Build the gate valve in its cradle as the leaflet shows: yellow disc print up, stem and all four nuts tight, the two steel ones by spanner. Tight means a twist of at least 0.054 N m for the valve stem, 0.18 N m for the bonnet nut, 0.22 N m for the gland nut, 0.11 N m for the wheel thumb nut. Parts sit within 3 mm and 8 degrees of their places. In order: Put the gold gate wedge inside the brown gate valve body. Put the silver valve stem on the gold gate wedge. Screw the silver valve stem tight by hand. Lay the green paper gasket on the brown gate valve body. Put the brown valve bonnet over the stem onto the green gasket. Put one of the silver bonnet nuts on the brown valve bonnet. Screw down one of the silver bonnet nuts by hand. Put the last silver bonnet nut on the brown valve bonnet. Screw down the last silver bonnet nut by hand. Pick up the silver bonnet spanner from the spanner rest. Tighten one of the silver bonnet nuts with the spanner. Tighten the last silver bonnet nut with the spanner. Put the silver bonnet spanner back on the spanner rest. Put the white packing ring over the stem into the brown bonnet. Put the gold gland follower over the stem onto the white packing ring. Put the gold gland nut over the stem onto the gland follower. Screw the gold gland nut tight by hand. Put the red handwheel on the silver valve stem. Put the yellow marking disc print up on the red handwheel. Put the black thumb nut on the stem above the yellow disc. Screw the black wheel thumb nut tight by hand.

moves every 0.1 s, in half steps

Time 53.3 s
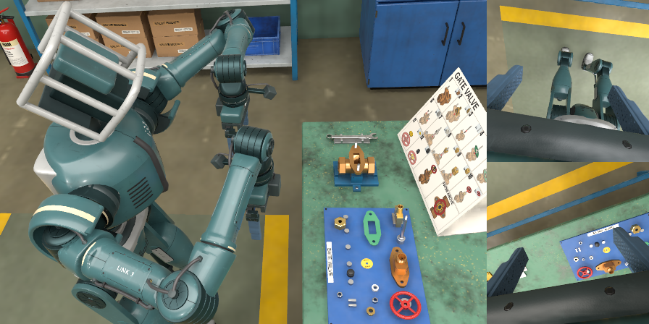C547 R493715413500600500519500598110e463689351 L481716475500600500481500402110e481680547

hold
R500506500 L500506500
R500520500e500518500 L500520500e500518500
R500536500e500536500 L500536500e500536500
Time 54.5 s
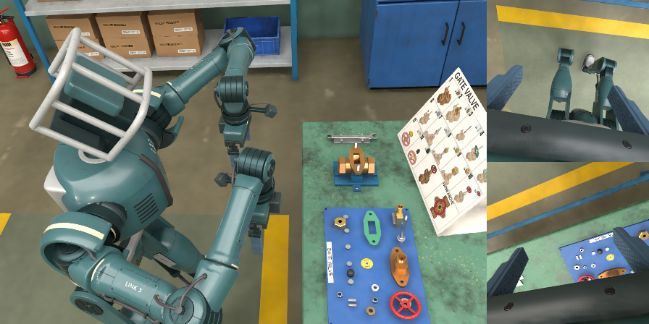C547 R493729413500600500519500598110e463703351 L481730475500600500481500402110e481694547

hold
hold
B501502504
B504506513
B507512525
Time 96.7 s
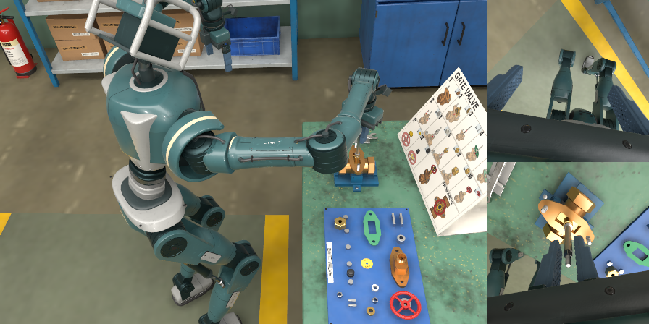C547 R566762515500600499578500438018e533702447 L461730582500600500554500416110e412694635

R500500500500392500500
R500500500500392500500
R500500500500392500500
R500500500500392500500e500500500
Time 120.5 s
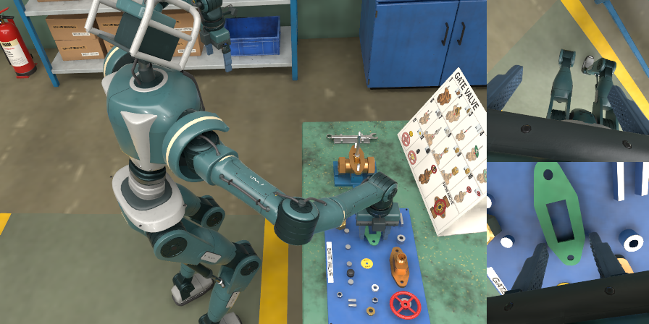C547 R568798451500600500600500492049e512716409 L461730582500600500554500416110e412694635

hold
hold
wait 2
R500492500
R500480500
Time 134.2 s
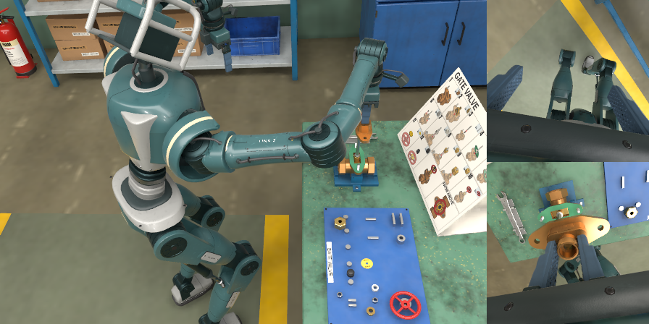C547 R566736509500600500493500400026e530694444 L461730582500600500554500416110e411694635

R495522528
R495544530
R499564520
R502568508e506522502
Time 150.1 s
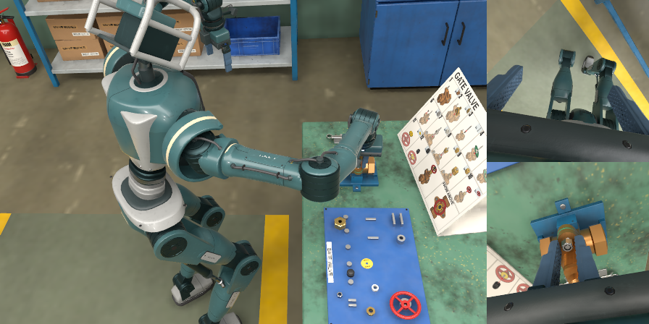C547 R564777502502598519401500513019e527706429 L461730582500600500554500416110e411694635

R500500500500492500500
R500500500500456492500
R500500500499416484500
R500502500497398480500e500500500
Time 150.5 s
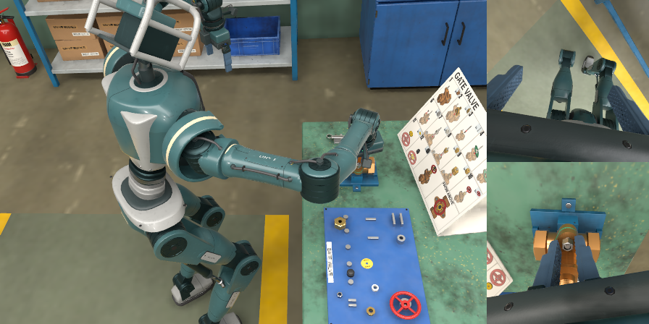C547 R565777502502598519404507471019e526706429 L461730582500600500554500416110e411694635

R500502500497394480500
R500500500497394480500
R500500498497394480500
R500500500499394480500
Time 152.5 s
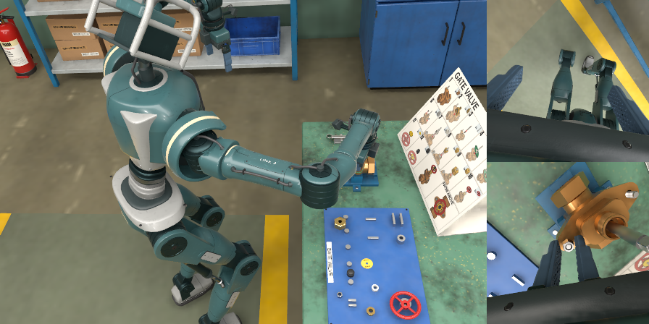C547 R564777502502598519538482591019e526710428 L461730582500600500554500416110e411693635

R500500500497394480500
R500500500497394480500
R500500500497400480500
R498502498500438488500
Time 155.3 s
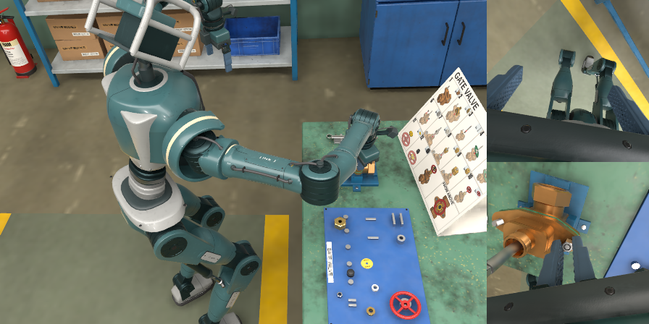C547 R565777503502598519529518406013e526708428 L461730582500600500554500416110e411694635

R498502500503606522500
R500502500503606522500
R500502500503606520500
R500500500501606520500e500492502
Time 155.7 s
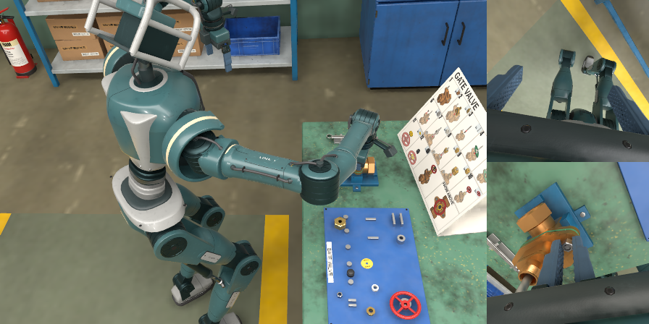C547 R565778502502598519451518414013e526708428 L461730582500600500554500416110e411694635

R500500500503606522500
R500500500503606522500
R500500500503606520500
R500500500501604520500e500492502
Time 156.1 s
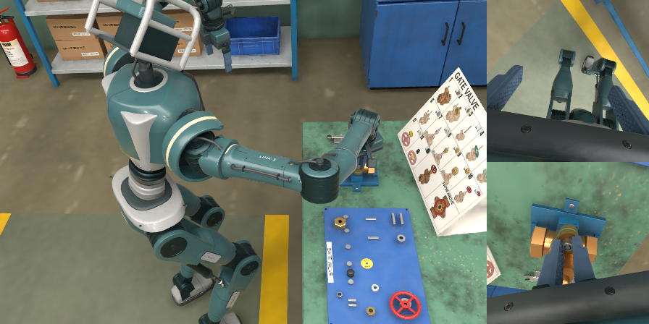C547 R565778502502598519403507476013e527707429 L461730582500600500554500416110e411694635

R500502498503598520500
R498502498500562512500
R498500498500522504500
hold
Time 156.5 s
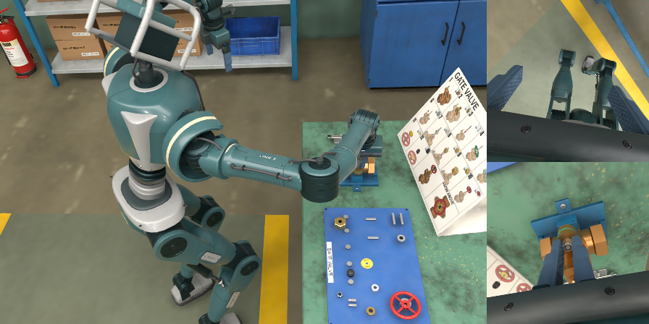C547 R565778502502598519401500513012e526706429 L461730582500600500554500416110e411694635

R498500498500500502500
hold
R498500498500500502514
R498500498500498500507
R500500500500498500500
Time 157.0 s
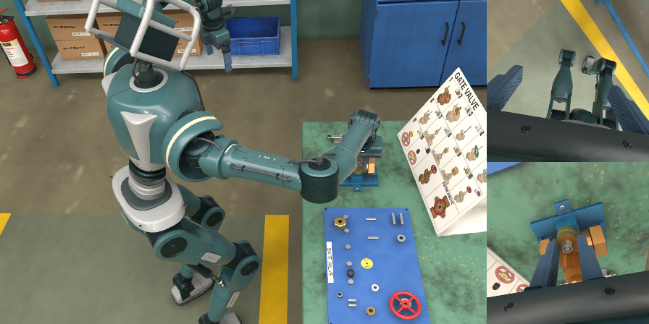C547 R564778502502598520401499513020e526706428 L461730582500600500554500416110e411694635

hold
R502500502500492498500
R502500500498456492500
R500500500497418484500
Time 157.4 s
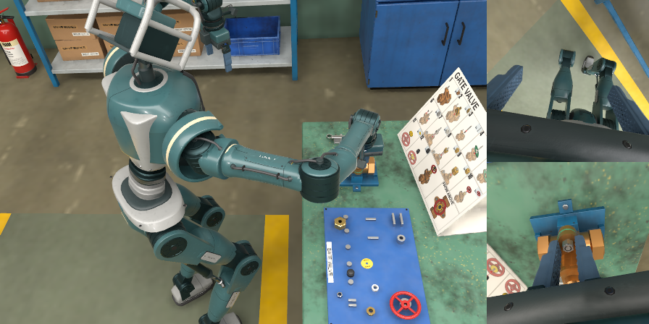C547 R565778502501598519401503490019e526706429 L461730582500600500554500416110e411694635

R500500500497398480500e500500500
R500502500499394480500
R500500500499394480500
R500500498497394480500
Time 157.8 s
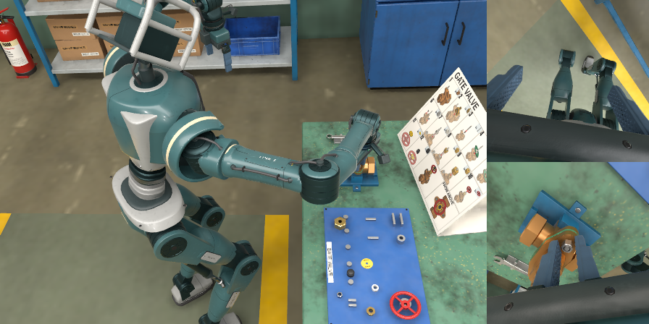C547 R565778502501598519438516423019e526707429 L461730582500600500554500416110e411694635

R500500500497394478500e500498500
R500500502499394478500
R500500502499394480500
R500500500497396480500
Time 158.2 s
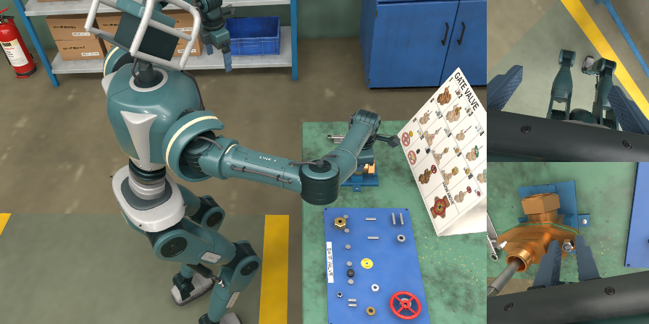C547 R565778502501598519514519403019e526708428 L461730582500600500554500416110e411694635

R500500500497396480500
R500498500497394480500e500500500
R498500500499394480500
R500500500499394480500
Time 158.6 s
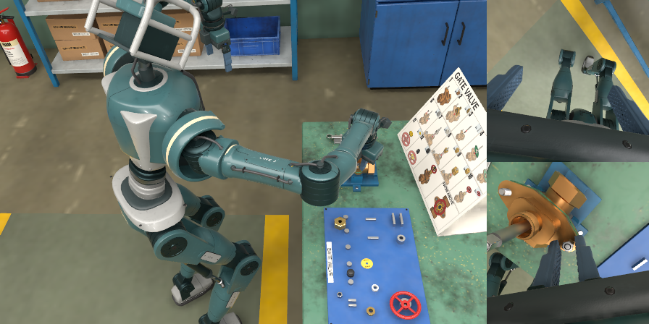C547 R564778503501598519581510442019e526708428 L461730582500600500554500416110e411693635

R500502500497394480500
R502500500497394478500e500500500
R500500500499394480500
R500500500499394480500
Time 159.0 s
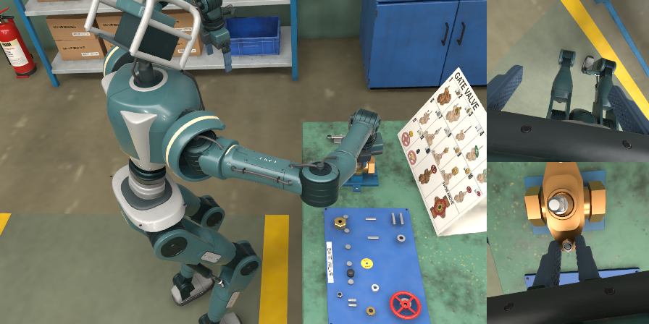C547 R564778503501598519598495517019e526709428 L461730582500600500554500416110e411693635

R500500500497394480500e500502500
R500500500497394480500
R500498500499394480500
R500500500499396480500e500500500
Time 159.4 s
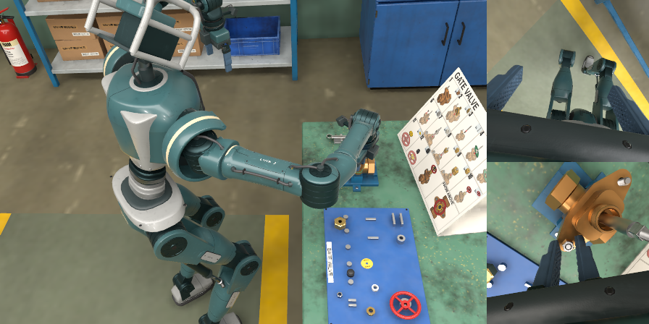C547 R564778502502598519555483582019e526710428 L461730582500600500554500416110e411693635

R500500500497396480500
R500500500497394480500
R500500500499394480500
R500500500499402480500e500496502
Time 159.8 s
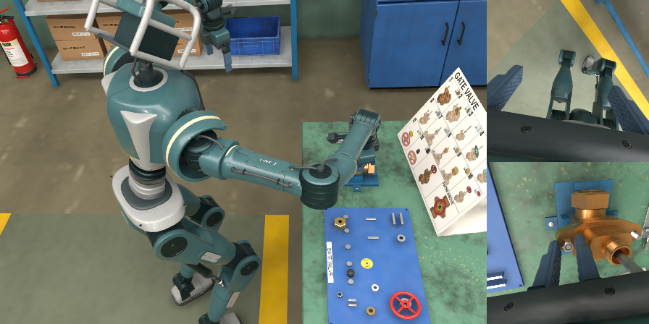C547 R564778502501598519480482596019e526711428 L461730582500600500554500416110e411693635

R500500500500438488500
R500498502500476496500
hold
R500500500500500500490
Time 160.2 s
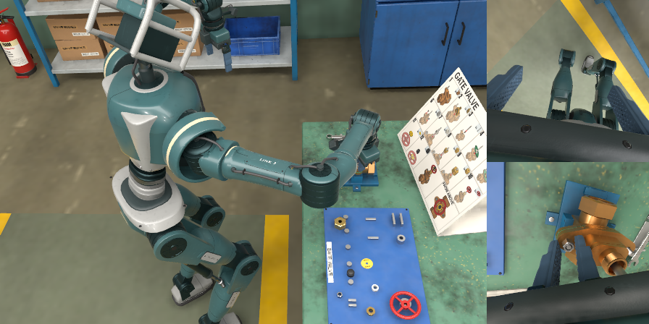C547 R564778502501598519461483590019e526710428 L461730582500600500554500416110e411694635

hold
R500500500
R500500500
R500500500500508500500
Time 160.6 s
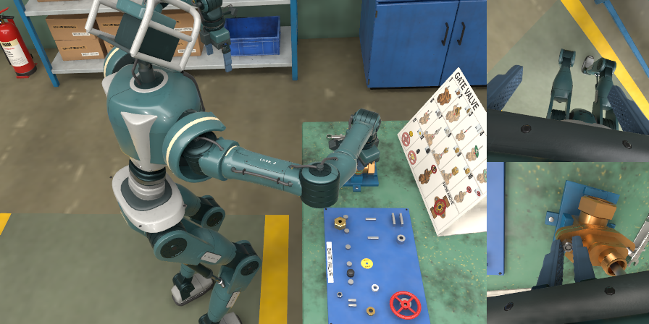C547 R564778502502598519462483591013e526710428 L461730582500600500554500416110e411694635

R500500500500544508500
R500500500503584516500
R500500500503602520500
R500500500503606522500
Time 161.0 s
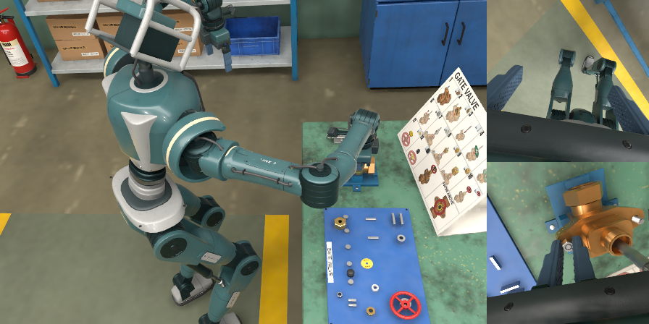C547 R564778502502598518522482596013e526710428 L461730582500600500554500416110e411694635

R500500500503606522500
R500502500503606520500e500496500
R500502500503606520500
R500502500503606520500
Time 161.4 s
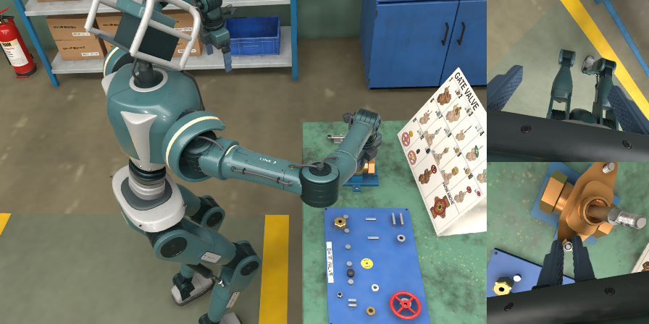C547 R564778503501598519586489550013e526709428 L461730582500600500554500416110e411694635

R500502500503606520500e500492502
R500502500503604520500
R500502500501604520500
R500502500501606520500
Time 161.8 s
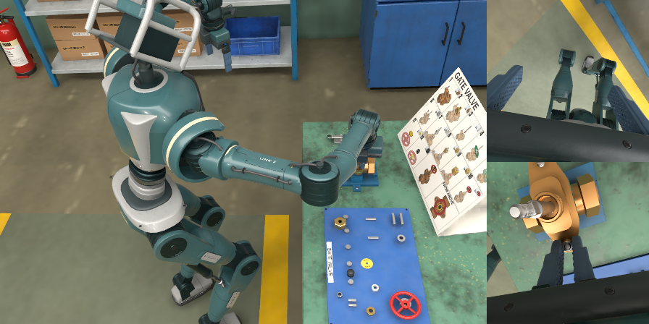C547 R564778503502598519597503474013e526708428 L461730582500600500554500416110e411694635

R500500500503606520500
R500500500503606522500
R500500500503606522500e500496500
R500500500503606522500
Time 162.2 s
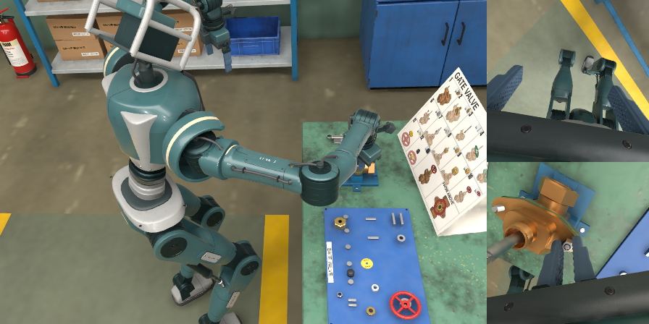C547 R564778503501598519557515419013e526708428 L461730582500600500554500416110e411694635

R500500500503606520500
R500500500503606520500e500492502
R498500500503606522500
R498500500503606522500
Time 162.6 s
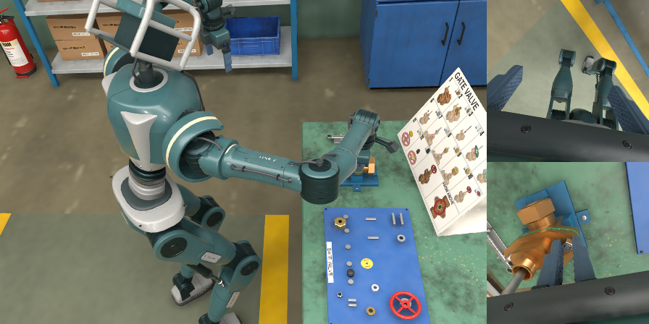C547 R565778502502598519470519407013e526707429 L461730582500600500554500416110e411694635

R500500500503606522500
R500500500503606520500
R500500500501606520500e500490502
R500500500503606520500
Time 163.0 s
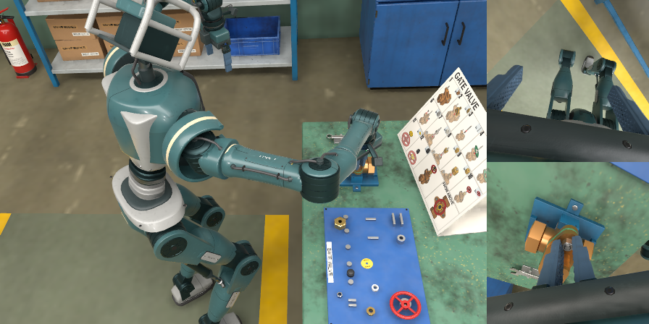C547 R565778502502598519415512448013e527706429 L461730582500600500554500416110e411694635

R500500500503606522500
R500502500503598520500
R500502500500560512500
R500502500500522504500
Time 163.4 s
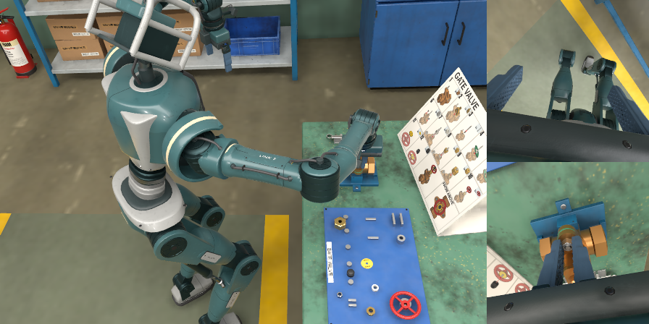C547 R565778502502598519401500512012e527706429 L461730582500600500554500416110e411694635

hold
hold
R500500500500500502515
R500500500500500500506
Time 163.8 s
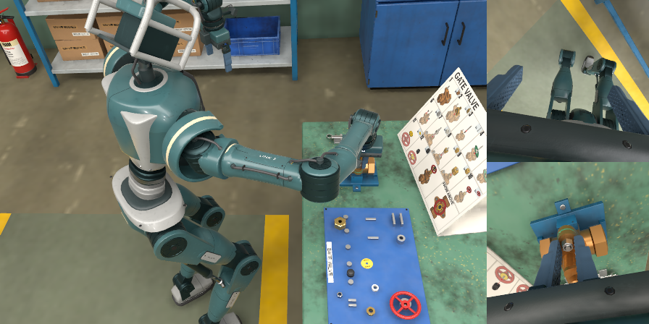C547 R565778502502598519401499513022e527706429 L461730582500600500554500416110e411694635

R500500500
hold
R500500500500492500500
R500500500500456492500
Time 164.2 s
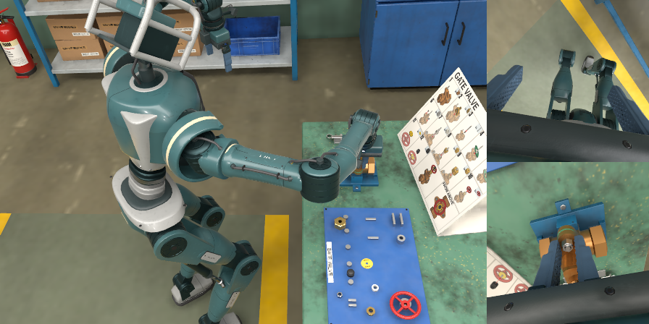C547 R564778502502598519400500507018e527706429 L461730582500600500554500416110e411694635

R500500500499416484500e500498500
R500500500497398480500
R500500500497394480500
R500502500497394480500
